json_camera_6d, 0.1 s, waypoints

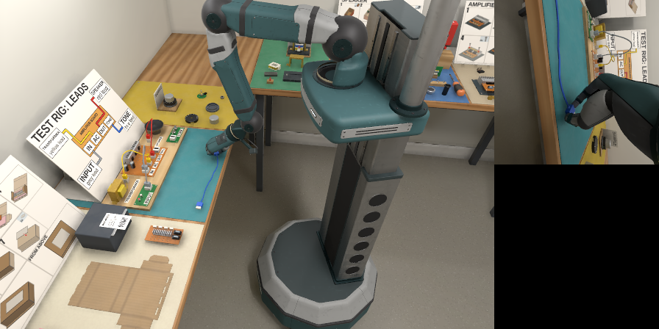R -119 -47 1348, -15 27 95, -95 24 -22, 8, tips 15 30 124, 15 61 125, 7 44 72. Base. Camera 1711, -2 -72 -69
{"arm": {"position": [-0.119, -0.047, 1.348], "rotation": [0.283, 0.935, -0.215, -0.947, 0.236, -0.218], "gripper": 0.008, "thumb": [0.015, 0.030, 0.124], "index": [0.015, 0.061, 0.125], "middle": [0.007, 0.044, 0.072]}, "base": [0.000, 0.000, 0.000]}

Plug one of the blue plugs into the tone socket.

{"arm": {"position": [-0.119, -0.047, 1.349], "rotation": [0.328, 0.941, -0.078, -0.912, 0.294, -0.287], "gripper": 0.004, "thumb": [0.015, 0.033, 0.123], "index": [0.015, 0.059, 0.125], "middle": [0.007, 0.044, 0.072]}, "base": [0.000, 0.000, 0.000]}
